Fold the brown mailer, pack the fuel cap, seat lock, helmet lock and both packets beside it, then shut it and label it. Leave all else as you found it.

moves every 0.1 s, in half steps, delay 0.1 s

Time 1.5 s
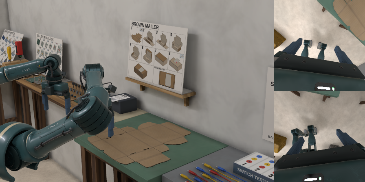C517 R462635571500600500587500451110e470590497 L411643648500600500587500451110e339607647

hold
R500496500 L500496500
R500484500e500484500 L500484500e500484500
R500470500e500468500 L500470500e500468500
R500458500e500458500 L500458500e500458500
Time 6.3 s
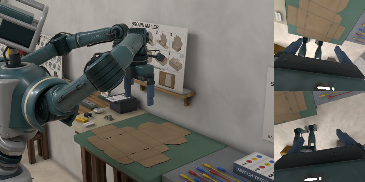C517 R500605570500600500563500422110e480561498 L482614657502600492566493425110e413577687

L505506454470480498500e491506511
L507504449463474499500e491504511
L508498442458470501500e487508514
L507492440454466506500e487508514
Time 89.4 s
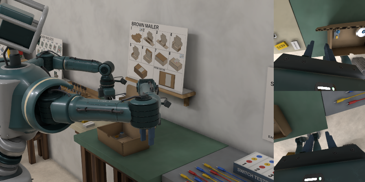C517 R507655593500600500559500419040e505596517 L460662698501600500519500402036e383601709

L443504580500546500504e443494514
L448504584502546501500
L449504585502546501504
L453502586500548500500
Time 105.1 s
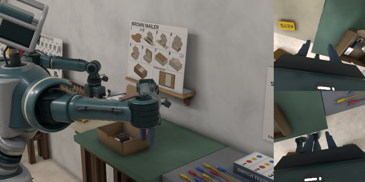C517 R507655593500600500559500419040e505596517 L443663709500600500570499429064e367600712

L440506576502488501500
L439506578500488500515
L437506579500488500500e452498499
L440506572500488500500e457492498
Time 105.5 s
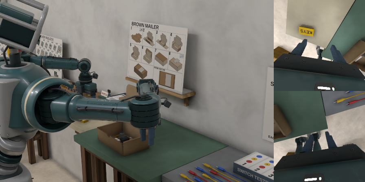C517 R507655593500600500559500419040e505596517 L430665726501600500576499436088e355601712

L463502545e476498496
hold
hold
hold
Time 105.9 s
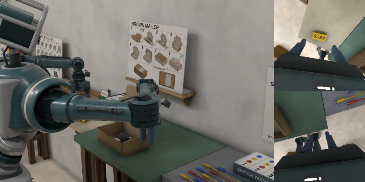C517 R507655593500600500559500419040e505596517 L423665734501600500579499439088e352601712

hold
L500500500
L500514500
L500538500
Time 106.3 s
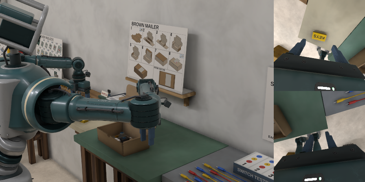C517 R507655593500600500559500419040e505596517 L424666734501600500579500439088e352601712

L501554498
L501558498
L500556500502500501500
L498552499
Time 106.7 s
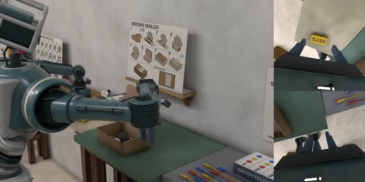C517 R507655593500600500559500419040e505596517 L424678733500600500579500439088e354605712

L500544500
L500534500
L500520500
L500508500
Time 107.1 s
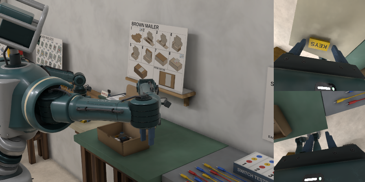C517 R507655593500600500559500419040e505596517 L423686733500600500579500439088e355608712

L500502500
hold
L500500500500500500495
hold
hold
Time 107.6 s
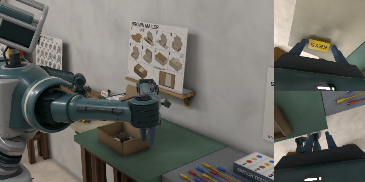C517 R507655593500600500559500419040e505596517 L423686733500600501579500439083e355608712

L500500500500500500495
hold
L500500500500500500495
hold
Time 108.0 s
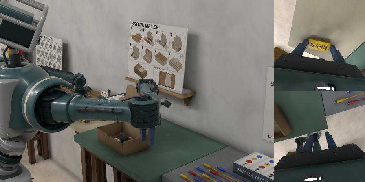C517 R507655593500600500559500419040e505596517 L424686733500600501579500439074e355608712

L500500500500500500495
hold
L500500500500500500495
hold
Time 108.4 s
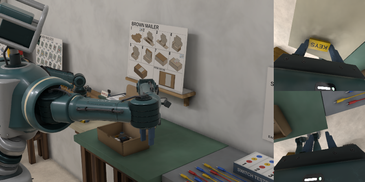C517 R507655593500600500559500419040e505596517 L424686733500600501579500439066e355608712

L500500500500500500495
hold
L500500500500500500495
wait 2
L500460500e493480501
L499422497e484464502
L501406494
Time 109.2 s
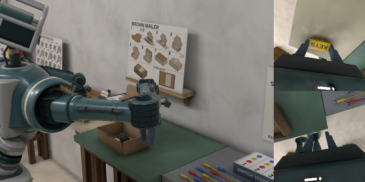C517 R507655593500600500559500419040e505596517 L424680733500600501579500439065e353604712

L508414486497502501500
L530436463497508501500
L552462436500512500500
L565482422502512501500
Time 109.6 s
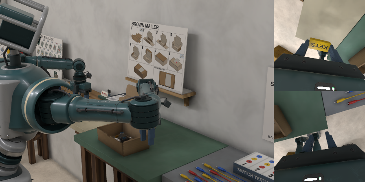C517 R507655593500600500559500419040e505597517 L428664727500600500577500436065e356601713

L569494417500512500500
L568498414498512499500e566496499
L567498414498512499500e568494495
L563500412500512500500e569496491
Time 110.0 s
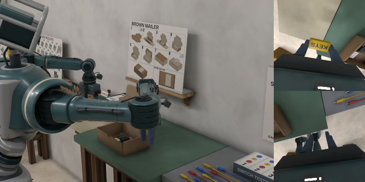C517 R507655593500600500559500419040e505596517 L443662709500600500570500429065e370600712

L560502409500510500500e571502488
L558498408500508500500e571500483
L557496410498508499500e572500480
L555496411498508499500e572500475
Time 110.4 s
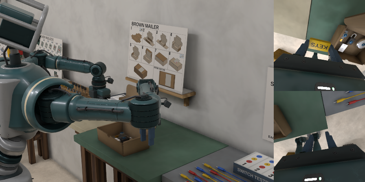C517 R507655593500600500559500419040e505596517 L456663689499600501565501424065e386600708

L555500411500506500500e572502471
L556504409501504498500e575504463
L556504407501506498500e574504456
L555500406500506500500e574500452
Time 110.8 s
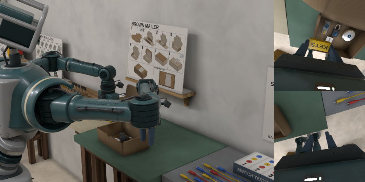C517 R507655593500600500559500419040e505596517 L468663669500600501562500421065e403600700

L553500405498506499500
L546514415498506499500
L536532433
L521550463
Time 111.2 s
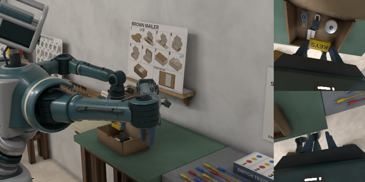C517 R507655593500600500559500419040e505596517 L478664651499600500558500419065e415602691

L507566488
L502572501
L500570504e501532494
L498554504e502518495
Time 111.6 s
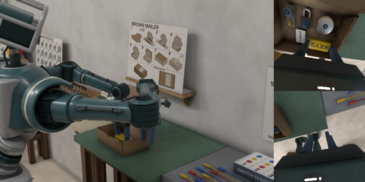C517 R507655593500600500559500419040e505596517 L480679646500600500558500418065e418611686

L497534501501502498514e502514496
L500516500500502500510
L500506500500500500500
L500500500
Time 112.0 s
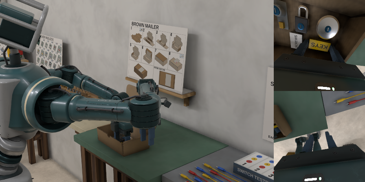C517 R507655593500600500559500419040e505596517 L480686647500600500557500418075e418613685

hold
hold
hold
R502486521500496500504 L498460499
R505474539500492500507 L498422499
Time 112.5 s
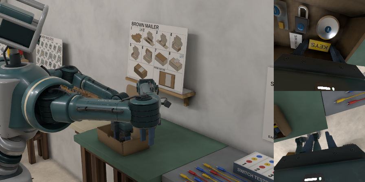C517 R507655593500600500559500419040e505596519 L480685647500600500557500418075e418611686

R506470551500490500500 L498408505
R506470551500488500503 L495414517500502500497
R506470551500488500500 L482428545500506500500e470456533
R504470550500488500504 L467446569499510502497
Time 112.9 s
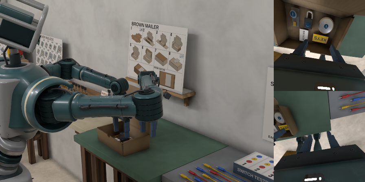C517 R508649603500600500564501424050e508594527 L480668648501600500557500418072e417604689

R503472552500488500500 L463454580499512502500
R504472550500490500503 L464452582500512500497
R507472549500490500500 L465452585500512500500
R506472551502488501503 L465452585502512501500
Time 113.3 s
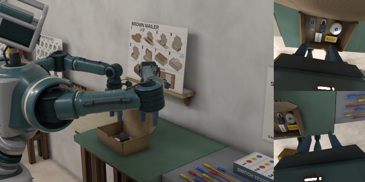C517 R509642615499600500571501430057e510590541 L471655667501600500549500413066e402597701

R506478555504486502500 L465454583501512503500e447472527
R510484557507486505500e498490545 L466454581499512502495
R512490556509484509500 L468454582500512500500
R517494556512484512504 L475456581498514499500
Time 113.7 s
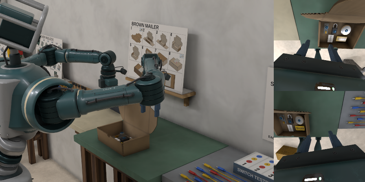C517 R511637627496600503578505438060e509588551 L464644685500600500541500409061e390591706

R519502556515484515500 L510468570487520494500
R521504555517484516500 L550480555474528489505
R521508551517484516500 L577496529469530486500
R520508548515484515500 L586506509467528485500
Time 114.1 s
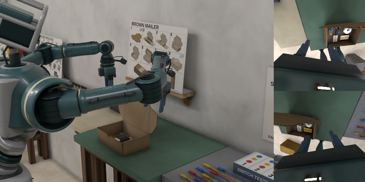C517 R515637638485598511583519448064e509591558 L467638698504599489527488404066e390592707

R514504532509490509500 L561508501478518490500
R506502511505498502505 L525504498493506495500
R500498500503500499500 L505500498
hold
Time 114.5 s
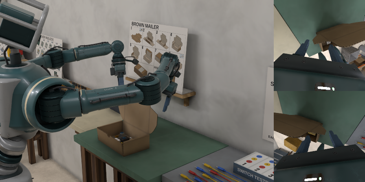C517 R518638645477596518585529456069e508594563 L479639700508596472512472405066e401596701

R500500500500500500497 L500502500500500500500
hold
hold
R495518502498500499497 L503516493500500500496
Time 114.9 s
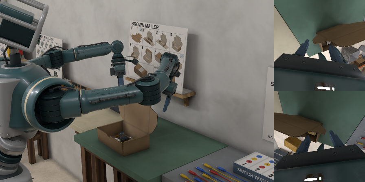C517 R518638645477596518585529457066e508594563 L479639700509596473512472405066e401596701

R490536507498500499493 L503532488500500500493
R489544510 L504540486
R490542509500500500497 L505540489500498500497
R488542508e499514506 L506540485
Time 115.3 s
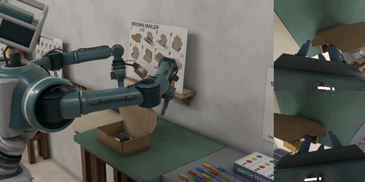C517 R516644646477596517585528456059e508597564 L480645698509596473512472405059e401599702

R488538508500500500483e500510500 L505538485500500500483e500510500
R489522504503500499500 L501524492501500498500e497502503
R494508499502500496477 L497506497502500496477e489502506
R497500497503500493500 L494500499507498494500
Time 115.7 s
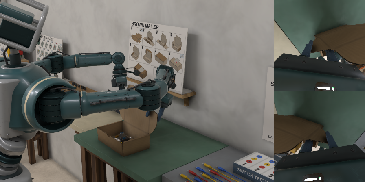C517 R514652647477596518586528457039e508600564 L481652695509596473513472405040e401601702

R498500495505502489486 L492500499509498491485
R495500491505502489500 L490500498510498491500
R495500491503502488490 L489500500511498494490
R495500491501502487500 L490500498511498494491
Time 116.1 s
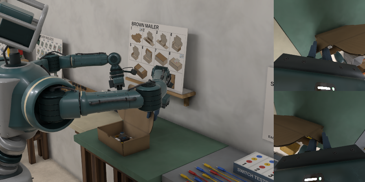C517 R512652646485597521588523458016e509599560 L479652694516597479511477403016e395601705

R494500489501504487500 L488498497511496496500
R493500490499504487500 L489498495511496496500
R493500490499502488494 L489498495512498497494
R492500494497502488500 L492498494512498499500
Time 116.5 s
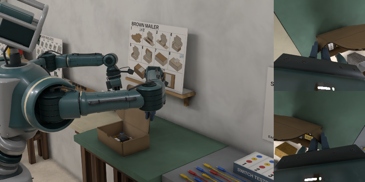C517 R510652645495597523589515457011e509597557 L477652692520597487512485402012e391600707

R493500495496504489495 L495498496513496501495
R493500497496504489500 L495498496513496501500
R495498496496502489500 L495498496511498500500
R498498495496502494500 L496498498506498501500
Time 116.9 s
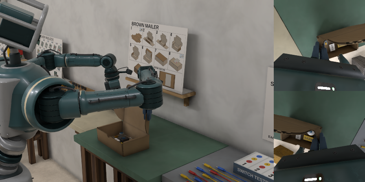C517 R508652645503598521590506456004e509595559 L476652690521598496512494401004e391599706

R501500498496506498500 L497498501504494502500
R500500500496518498500 L498498499501482503500
R497498501496530498500 L499498497503470503500
R494498504496536498500 L500498496503464503500e509486495
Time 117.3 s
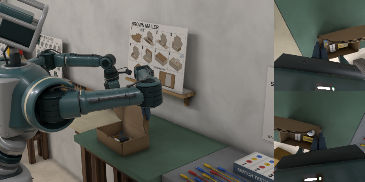C517 R507652645507598519586504449003e509595560 L476652689520598500520496402003e392598706

R494498504496538498500e494486524 L500498496503462503500
R495498507496538498500 L502498496503462503500
R495498507497536497500 L502498495504462502500
R495498507497536497500 L504498495504462502500
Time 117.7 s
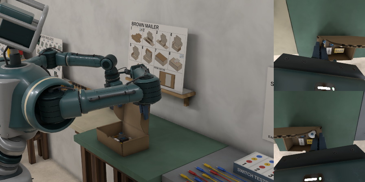C517 R506652646512598514571502430003e508593564 L477652688518598506543498410003e394597705

R494500504499534497500 L503498493504466500500
R490502498505524489500 L495502491508476492500
R484506491513514480500 L488504488514486482500
R480510485518506475500 L480508487518494475500
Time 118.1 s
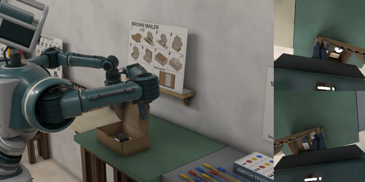C517 R504652647522597513552499415003e507592566 L476652686519597516564500423003e395596705

R479514482518502473500 L478510486519498471500
R479516482518500473500e504498486 L480512487521500472500e469502510
R481518483518500473500 L480514487520500474500
R482520486518500473500 L481518489520500474500
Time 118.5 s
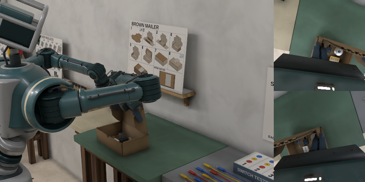C517 R500654644539588525551502414003e508592563 L473654683537588529564498424003e389596707

R482522486519502471500 L481520489520498474500
R484524486518502473500 L483522490518498473500
R484524486518502473500 L484524491518500473500
R487526490518500473500e495528526 L484526491520500474500e501536498
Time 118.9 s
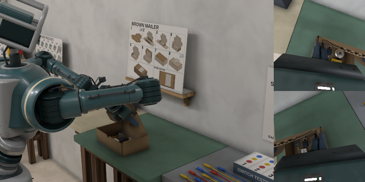C517 R496658641559570540552504415003e508597564 L468657680557570543564496423003e385603709

R489526491518500473500e492530529 L486528492520498474500e507540494
R491526491518502473500e491538531 L488528493518498473500e508544492
R492524492518502475500e490540528 L489528495518500475500e506542492
R496516494509500484500 L493518497511500485500
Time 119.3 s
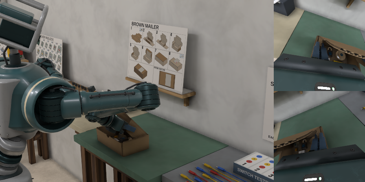C517 R493662639572548549553506415003e506605571 L466662678570548552562494422003e387612707

hold
hold
hold
R503502499499502502514
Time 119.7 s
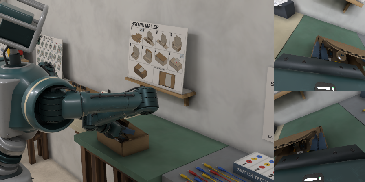C517 R493663639575543551554506416003e506606571 L465663678572543554562493422003e387613707

hold
hold
R499500502
R484492491
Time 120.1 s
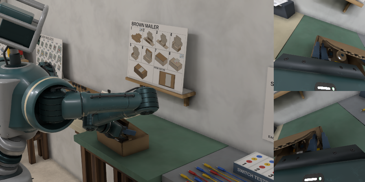C517 R493664639575544550553506415017e506606571 L465663678572543554562493422003e387613707

R459478473
R453470464490492502509e503482499
R472470464472478503500e511450474
R496476465459470504515e518426445
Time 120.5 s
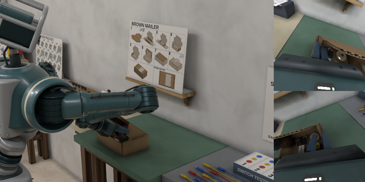C517 R486659633572548551557502418024e506605572 L465663678572543554562493422003e387613707

R512482468454464506500e514420423
R520484470450462509509e509416410
R522482470450462509500 L499504502
R519484471450462509508
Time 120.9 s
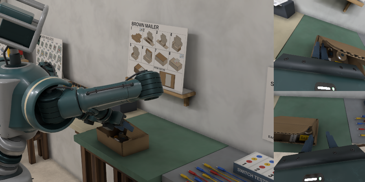C517 R488655626555569547577479440043e509588556 L465663678572543554562494422003e387613707

R521482472448460508500
R521478477450460509508
R520478485452458509500
R518474504455456513505
